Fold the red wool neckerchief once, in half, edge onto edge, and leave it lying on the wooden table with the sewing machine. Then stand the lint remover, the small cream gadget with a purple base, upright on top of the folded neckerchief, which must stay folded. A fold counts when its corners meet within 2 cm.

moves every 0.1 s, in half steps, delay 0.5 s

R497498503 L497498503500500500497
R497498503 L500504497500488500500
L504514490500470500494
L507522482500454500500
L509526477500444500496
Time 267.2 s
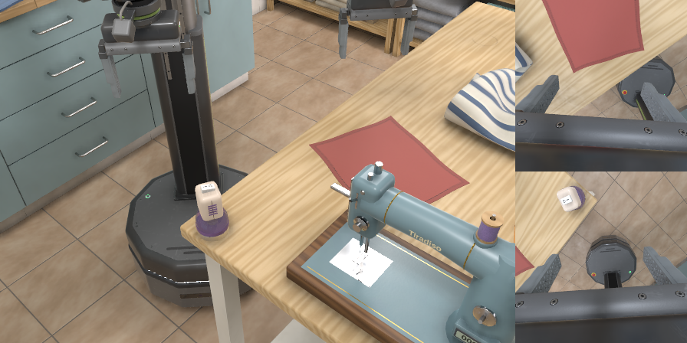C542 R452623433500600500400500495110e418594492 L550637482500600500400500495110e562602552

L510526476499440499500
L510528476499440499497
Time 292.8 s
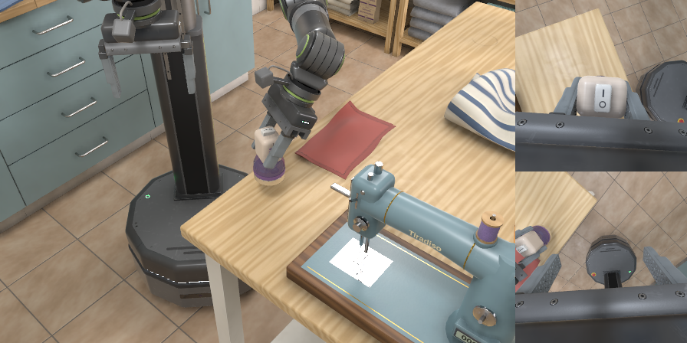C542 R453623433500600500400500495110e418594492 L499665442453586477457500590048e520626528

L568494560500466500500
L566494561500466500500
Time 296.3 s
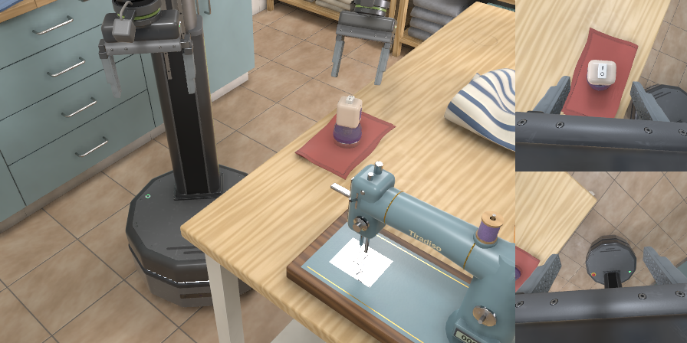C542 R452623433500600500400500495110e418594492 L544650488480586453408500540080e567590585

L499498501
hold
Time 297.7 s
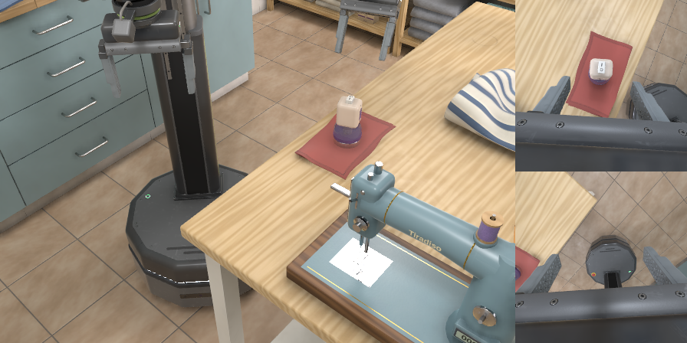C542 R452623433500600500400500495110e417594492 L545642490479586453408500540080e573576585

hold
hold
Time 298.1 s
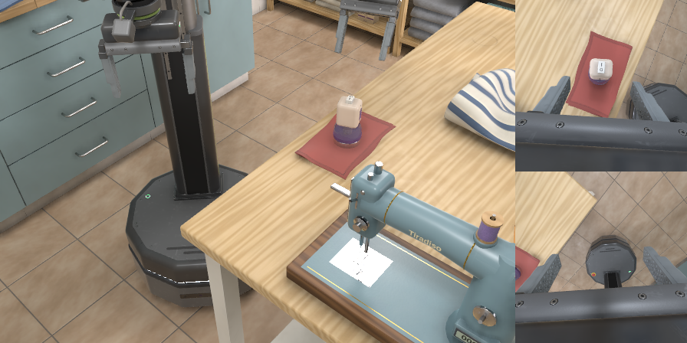C542 R452623433500600500400500495110e417594492 L545642490479586453408500540080e573576585

done
